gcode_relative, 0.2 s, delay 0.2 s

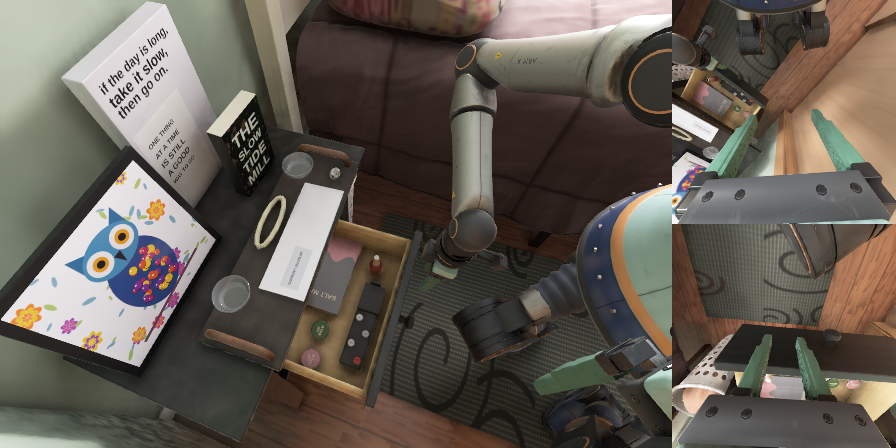R 244 -285 98, 11 -11 -99, 71 71 0, 35. L 347 -11 497, 0 0 -100, 0 100 0, 80. Camera 504 -91 817, -17 -48 -86, -91 42 -5

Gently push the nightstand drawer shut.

T1 G91 G1 X0.5 Y-0.8 Z0.1
